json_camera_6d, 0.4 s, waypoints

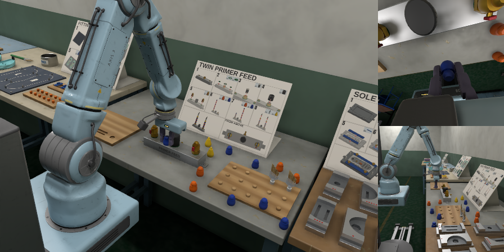R -87 45 1094, -6 88 48, 83 31 -46, 24. Base. Camera 662, 7 -88 -47
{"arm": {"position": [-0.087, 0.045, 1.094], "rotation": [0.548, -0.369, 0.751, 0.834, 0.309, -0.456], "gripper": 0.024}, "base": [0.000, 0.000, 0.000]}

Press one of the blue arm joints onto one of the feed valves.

{"arm": {"position": [-0.101, -0.002, 1.116], "rotation": [0.554, -0.363, 0.749, 0.830, 0.313, -0.462], "gripper": 0.014}, "base": [0.000, 0.001, 0.000]}
